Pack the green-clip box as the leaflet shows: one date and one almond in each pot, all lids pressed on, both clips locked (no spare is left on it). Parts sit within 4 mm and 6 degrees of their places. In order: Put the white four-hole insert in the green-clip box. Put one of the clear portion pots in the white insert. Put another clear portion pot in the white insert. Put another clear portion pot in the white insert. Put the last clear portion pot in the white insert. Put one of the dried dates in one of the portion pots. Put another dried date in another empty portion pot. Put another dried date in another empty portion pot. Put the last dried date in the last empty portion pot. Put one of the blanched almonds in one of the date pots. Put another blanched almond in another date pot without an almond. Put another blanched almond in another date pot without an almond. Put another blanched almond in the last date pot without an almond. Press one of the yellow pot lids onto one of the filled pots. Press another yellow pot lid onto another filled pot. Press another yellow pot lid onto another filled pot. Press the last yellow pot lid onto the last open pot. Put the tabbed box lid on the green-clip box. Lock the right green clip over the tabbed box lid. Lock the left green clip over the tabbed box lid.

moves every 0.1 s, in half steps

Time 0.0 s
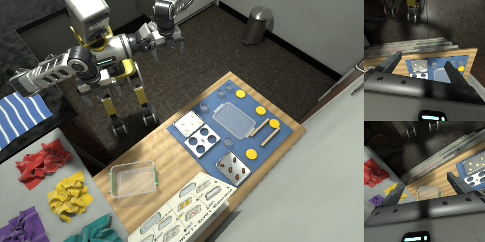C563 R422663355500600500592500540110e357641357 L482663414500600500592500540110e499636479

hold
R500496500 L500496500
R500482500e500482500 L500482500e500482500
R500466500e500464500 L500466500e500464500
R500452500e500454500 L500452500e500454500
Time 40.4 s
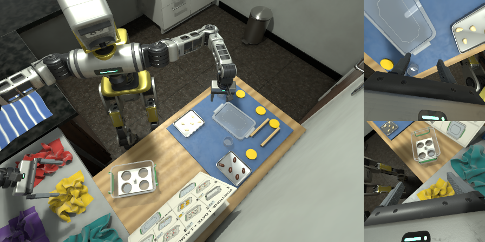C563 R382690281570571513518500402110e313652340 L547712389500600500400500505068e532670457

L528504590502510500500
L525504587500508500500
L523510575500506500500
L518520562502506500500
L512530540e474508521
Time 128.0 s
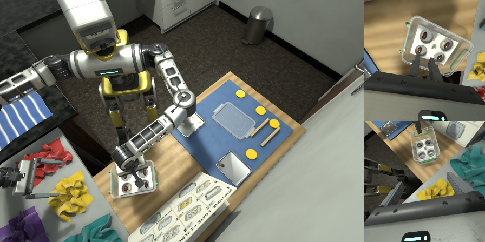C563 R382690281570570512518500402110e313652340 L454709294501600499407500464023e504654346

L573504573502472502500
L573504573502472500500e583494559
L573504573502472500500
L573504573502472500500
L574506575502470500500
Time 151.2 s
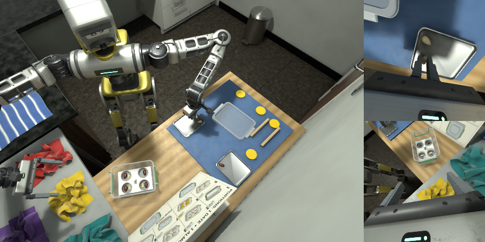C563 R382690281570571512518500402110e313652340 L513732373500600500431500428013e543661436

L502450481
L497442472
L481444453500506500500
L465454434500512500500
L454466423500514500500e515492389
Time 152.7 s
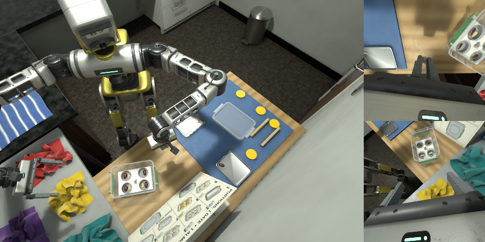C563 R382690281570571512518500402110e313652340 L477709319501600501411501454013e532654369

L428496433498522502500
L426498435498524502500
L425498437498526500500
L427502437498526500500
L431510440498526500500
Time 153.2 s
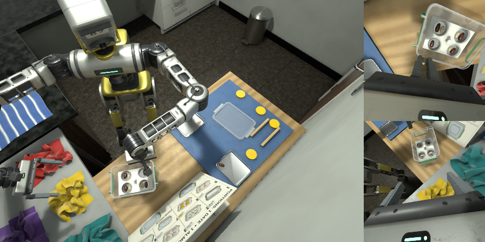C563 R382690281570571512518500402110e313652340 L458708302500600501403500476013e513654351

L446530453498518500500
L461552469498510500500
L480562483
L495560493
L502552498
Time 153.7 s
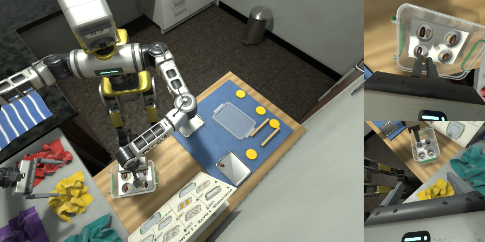C563 R382690281570571512518500402110e313652340 L451722296500600500402500482013e503660345

L500542500500500500500
L500532500
L500522500
hold
L500502500
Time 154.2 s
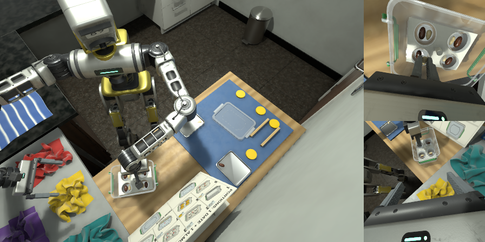C563 R382690281570571512518500402110e313652340 L451728296500600500402500483013e502664345

hold
hold
L500500500500500500510
hold
hold
hold
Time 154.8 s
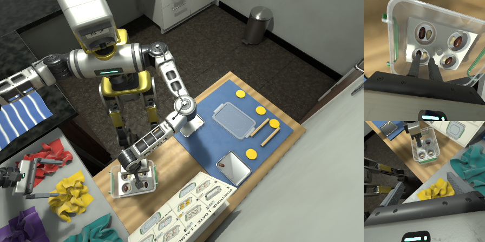C563 R382690281570571512518500402110e313652340 L451728296500600500402500483023e502664345

hold
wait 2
L500482500
L502462500
Re500498500 L504442501e507464503
L509432506500500500540
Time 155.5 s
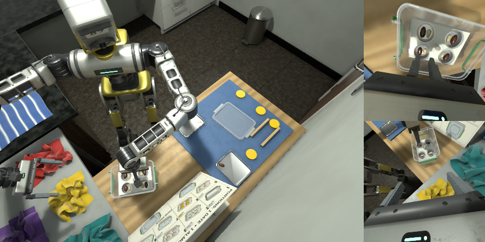C563 R382690281570571512518500402110e313652340 L451719296500600500402500483023e503660345

L532432516500500500540
L557444530500500500535
L577468540
L586490546
L591500547
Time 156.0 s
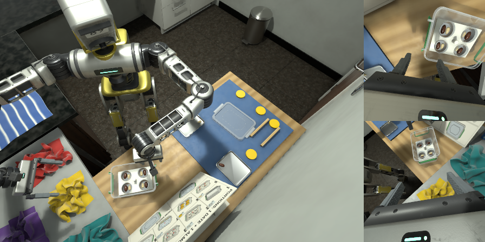C563 R382690281570570512518500402110e313652340 L469709306500600499402500483066e518654355

L591502547
L589502548
L589502548
L589504550
L588504554
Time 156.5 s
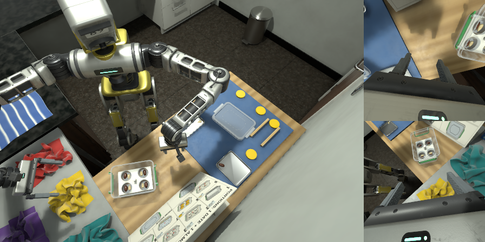C563 R382690281570570512518500402110e313652340 L493710319500600499402500483066e535656374

L584504557
L583506559
L579508562
L578506564
L578506564
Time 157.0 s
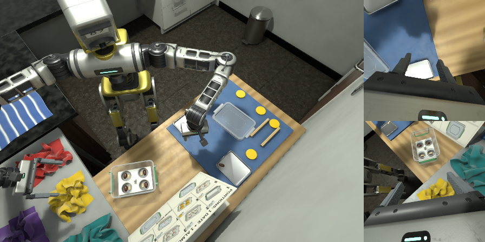C563 R382690281570570512518500402110e313652340 L514712335500600499402500483066e545659398

L580506564
L580506564
L580506564
L578506564
L578506566
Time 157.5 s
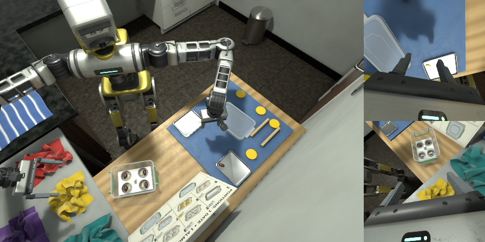C563 R382690281570570512518500402110e313652340 L535713352500600499402500483066e546660422

L575506569e486510576
L569506574
Re500502498 L562506580e478514574
L559506582
L557508583
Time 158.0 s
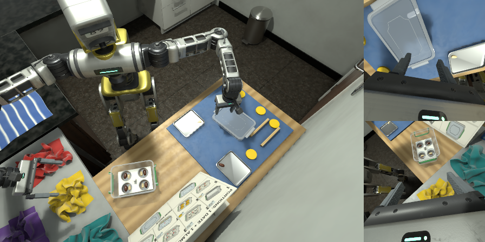C563 R382690281570570512518500402110e313652340 L553715373500600499402500483066e540663442

L558508587
L557504585
L557504585e469508549
L557506585
L555506583
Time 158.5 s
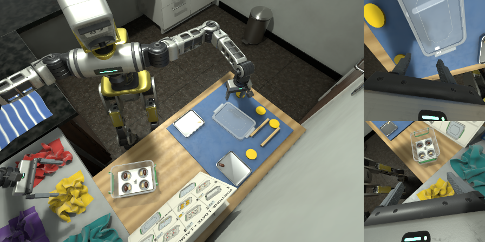C563 R382690281570570512518500402110e313652340 L568716396500600499402500483066e532665457

L554506579e477506529
L551508574
L544520561
L538530548
L528538527
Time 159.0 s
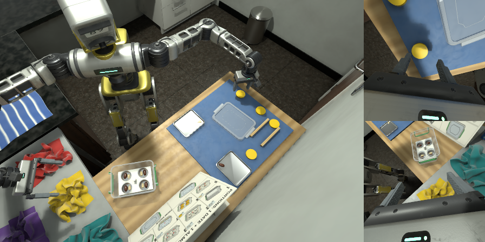C563 R382690281570570512518500402110e313652340 L580722412500600500402500483066e528665462

L520540510
L512534500
L507524497
L504512497e503508495
hold
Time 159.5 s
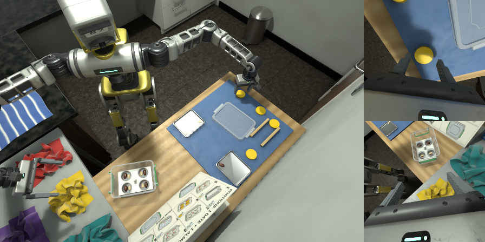C563 R382690281570571512518500402110e313652340 L582728412500600500402500483066e529666461

hold
hold
L500510500
L500522500
L500526500
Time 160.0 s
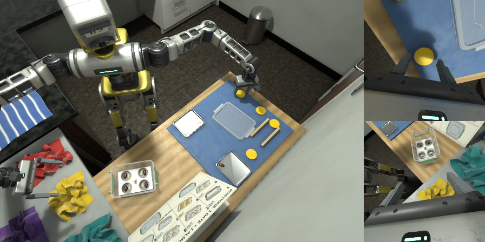C563 R382690281570571512518500402110e313652340 L582731412500600500402500483066e529667460

L500524500
L500520500
L502514500
hold
hold
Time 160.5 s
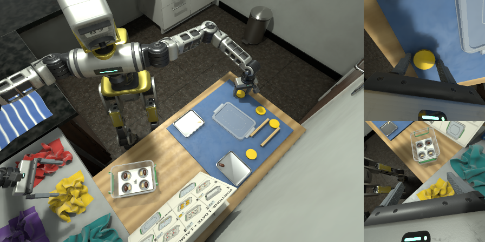C563 R382690281570571512518500402110e313652340 L583735412500600500402500483066e529667460

L500500500
hold
L500500502500500500460
L500500502500500500460
L500500500500500500460
L500500500500500500490
L500500500500500500490
L500500500500500500490
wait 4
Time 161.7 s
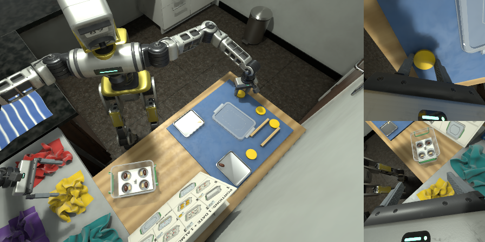C563 R382690281570571512518500402110e313652340 L583735412500600500402500483052e529667460

L500484500
L500464498e498500502
L495446495
L489434486
L475438464
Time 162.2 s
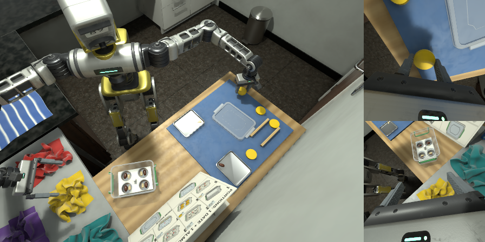C563 R382690281570571512518500402110e313652340 L582724411500600499402500483052e529666461

L458450441e512494488
Re502498500 L447468425
L442480420
L441486418
L441490418e525500462
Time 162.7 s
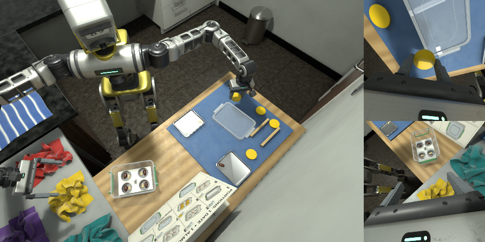C563 R382690281570570512518500402110e313652340 L568716392501600500402501483052e533664455

L439490418
L439490418
L440490420
L439490418
L440490420
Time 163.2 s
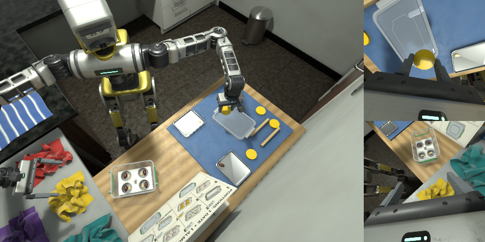C563 R382690281570571512518500402110e313652340 L552713370500600500402500483052e541663442

L438490422
L432490426
L429490426
L425492429
L424494433e509488419
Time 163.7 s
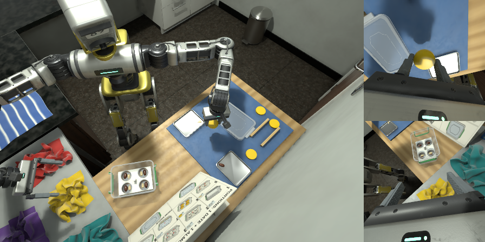C563 R382690281570571512518500402110e313652340 L534711351500600500402500483052e546661421

L422494436
Re500500500 L422494436e497484413
L422494436
L422492436
L420494436
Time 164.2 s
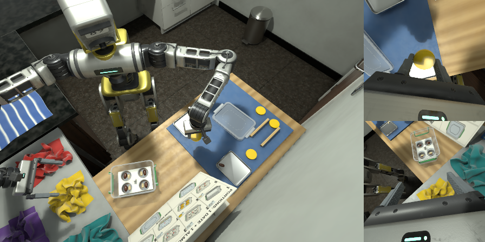C563 R382690281570571512518500402110e313651340 L513709333500600500402500483052e545657398

L422494434
L422494434
L420494436
L419496440e453486417
L417496443
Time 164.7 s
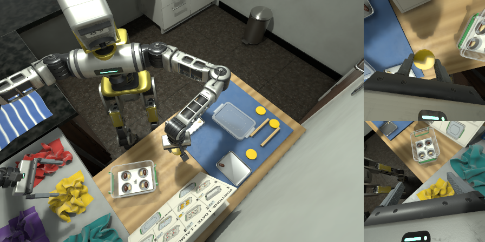C563 R382690281570571512518500402110e313652340 L492708316500600500402500483052e535655374

L417496443
L416498443
L416500445
L416498445
L417496443
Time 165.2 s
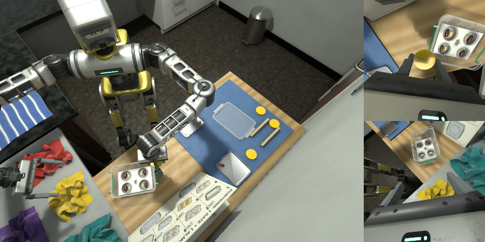C563 R382690281570571512518500402110e313652340 L469707301500600500402500483052e517654355

L417496443
L416498445
L416500445
L421500448
L429504451
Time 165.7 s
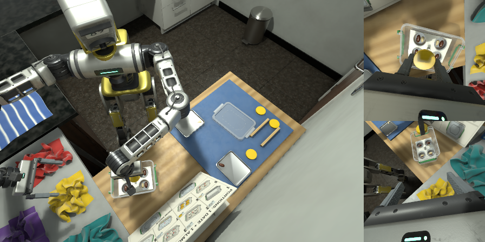C563 R382690281570571512518500402110e313652340 L447706287500600500402500483052e493654342

L443514458
L455526468
L473536479
L490538490
L499532496
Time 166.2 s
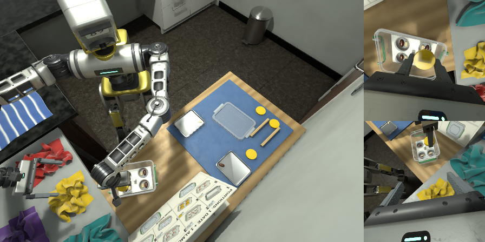C563 R382690281570571512518500402110e313652340 L437713279500600500402500483052e478658339

L500522498
hold
hold
hold
hold
L500512500
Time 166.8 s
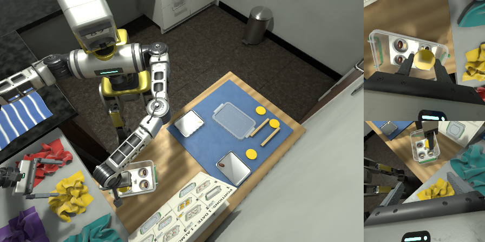C563 R382690281570571512518500402110e313652340 L437716279500600500402500483052e477660339

L500524500
L500534500
L500534500
L500532502
L500528500
